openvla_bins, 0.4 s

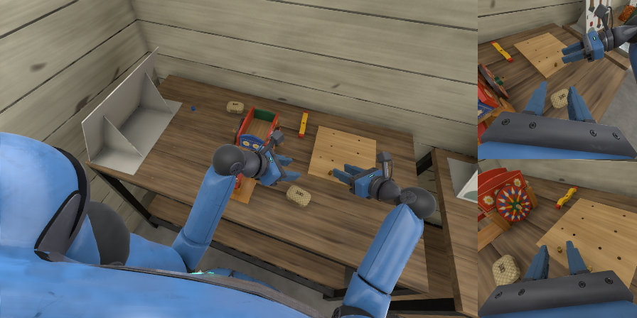R 342 40 708, -33 -29 90, 91 -33 23, 36. L 150 29 622, 77 11 62, 32 78 -54, 42. Base. Head 21 55. Camera 691, 0 -57 -82

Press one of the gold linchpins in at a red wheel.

125 129 142 128 128 128 97 128 128 128 128 130 127 113 128 128 128 128 128
